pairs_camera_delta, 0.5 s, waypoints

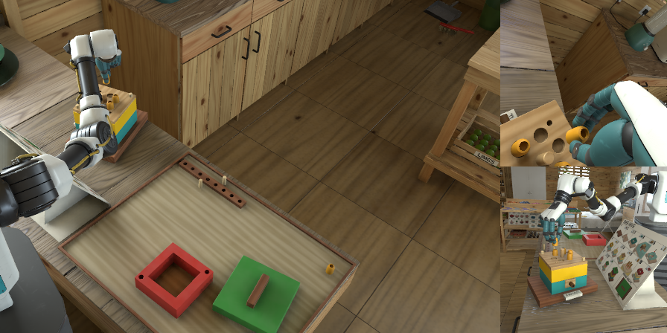R -472 -295 1687, -10 69 72, -20 -72 66, 15, tips 15 32 124, 24 61 125, 7 62 125, -10 43 56, -22 42 51. Base. Camera 1288, 10 -69 -72

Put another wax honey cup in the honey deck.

position x=+2 y=+24 z=+27 grip=-15 thumb thumb_x=+1 thumb_y=+11 thumb_z=-3 index index_x=-1 index_y=-5 index_z=-2 middle middle_x=+0 middle_y=-4 middle_z=-1 ring ring_x=+0 ring_y=+0 ring_z=+0 little little_x=+1 little_y=-1 little_z=+1
